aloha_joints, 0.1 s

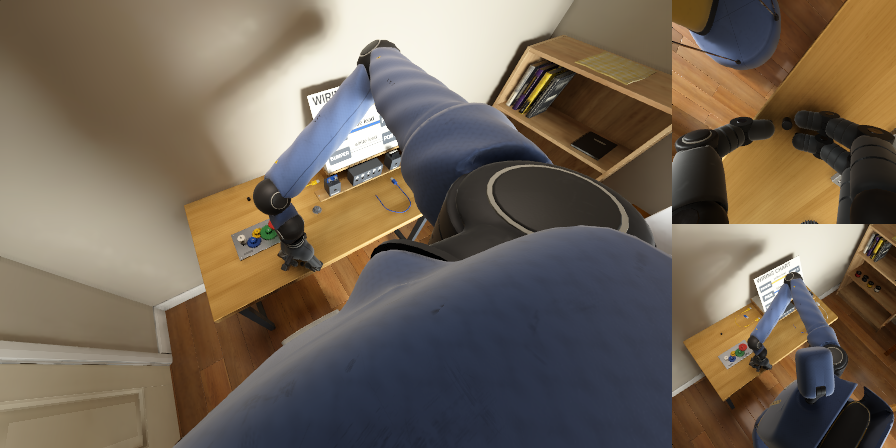R joints 81 38 -118 134 -70 -28 159, 431 -167 16, 0 -1 -100, 91 41 -1, 22, tips 0 -23 159, 15 22 160, -15 21 160. Torso joints 797. Base. Camera 109 -51 799, 40 -34 -85, -65 -76 0
[1.419, 0.662, -2.061, 2.337, -1.226, -0.484, 2.769, 0.14, 0.000, -0.023, 0.159, 0.015, 0.022, 0.160, -0.015, 0.021, 0.160, 0.797, 0.000, 0.000, 0.000]

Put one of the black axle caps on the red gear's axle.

[1.403, 0.664, -2.063, 2.325, -1.216, -0.498, 2.753, 0.14, 0.000, -0.023, 0.158, 0.015, 0.021, 0.160, -0.015, 0.021, 0.160, 0.797, 0.000, 0.000, 0.000]
